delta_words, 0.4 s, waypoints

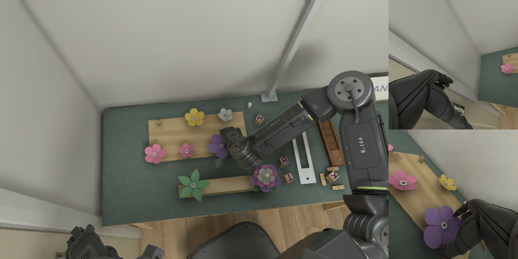R 104 940 320, 0 100 0, -27 0 96, 43, tips 13 1 104, 13 77 105, 5 37 58, -8 34 52, -18 33 47. L -169 591 -5, 0 100 0, 77 0 -63, 81, tips 13 10 103, 18 -89 104, 3 -90 105, -11 -90 102, -24 -88 86. Base. Camera 979, 0 93 37, 100 0 0

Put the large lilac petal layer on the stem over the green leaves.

R right 2 up 26 near 1 close 16t500505500i500496500m500500500r500500500l500500501 L right 0 B500500500
